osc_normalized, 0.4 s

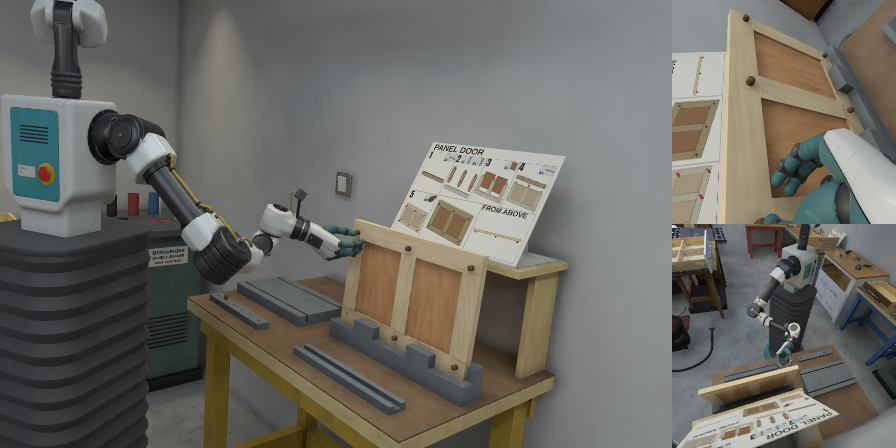R 400 -587 289, 84 -54 -1, -47 -72 -51, 25, tips 14 28 124, 24 67 125, 6 67 126, -10 40 66, -21 39 59. Base. Camera -1019 -1048 607, 92 34 -19, 36 -93 8

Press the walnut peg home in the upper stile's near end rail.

[-0.023, 0.013, -0.005, -0.007, 0.000, 0.001, 0.42, 0.006, -0.009, 0.006, 0.000, 0.000, 0.000, 0.000, 0.000, 0.000, 0.000, 0.000, 0.000, 0.000, 0.000, 0.000, 0.000, 0.000, 0.000]
